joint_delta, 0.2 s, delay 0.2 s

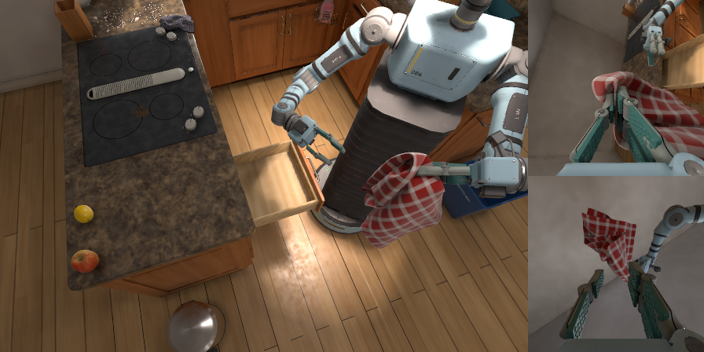R joints 14 35 97 128 -59 -50, 455 -176 1252, 41 89 20, -86 31 40, 40. L joints 71 3 81 72 -100 82, 519 20 1422, 23 -92 -32, -41 21 -89, 3. Torso joints 503. Camera 923 -159 1970, -39 -20 -90, -45 89 0

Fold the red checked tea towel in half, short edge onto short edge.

R692406207466216505500 L519521406647457407497
